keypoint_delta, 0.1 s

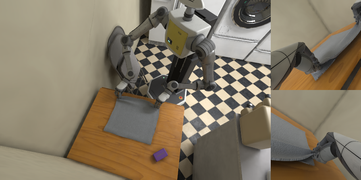R -171 1098 594, -32 87 -39, -55 -50 -67, 0, tips 18 45 134, 26 57 136, 5 45 132, -11 51 132. L 161 1097 496, -34 86 -38, 57 50 65, 0, tips 17 -42 135, 21 -55 136, 7 -50 136, -11 -52 132. Camera 1889, -2 86 52, 100 2 0

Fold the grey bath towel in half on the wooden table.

R501502502502503503497498497t503525489i495481492m500499499r500501500 L500501501501501500500501500t504472488i500517493m498507496r500500500
